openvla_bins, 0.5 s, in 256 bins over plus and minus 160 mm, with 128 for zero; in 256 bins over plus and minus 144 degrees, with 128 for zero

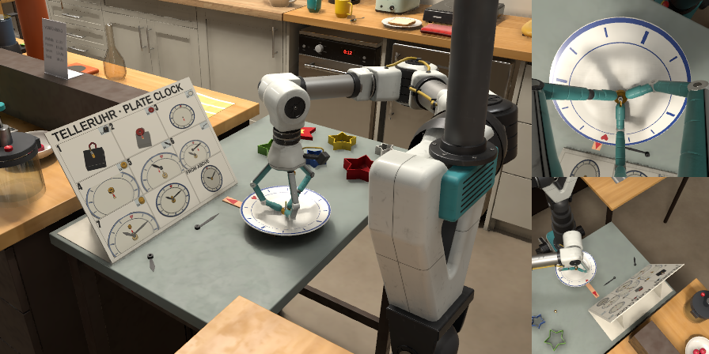R 46 97 1282, 1 87 49, -72 35 -60, 16, tips 0 -12 165, 13 8 168, -13 7 167. Camera 728, -1 -87 -49

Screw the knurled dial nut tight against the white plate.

128 128 128 127 80 101 35 128 126 128 131 130 128 124 130 128
